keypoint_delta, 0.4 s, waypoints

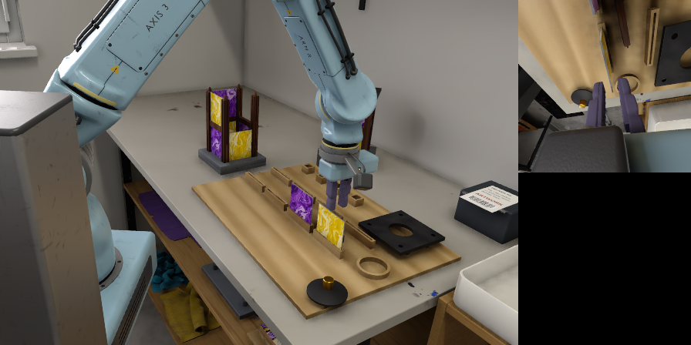R 150 389 726, 0 100 0, 88 0 48, 16. Base. Camera 504, 1 42 91, 100 -3 0

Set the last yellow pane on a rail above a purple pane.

R505529502499501499499501499 B500500500
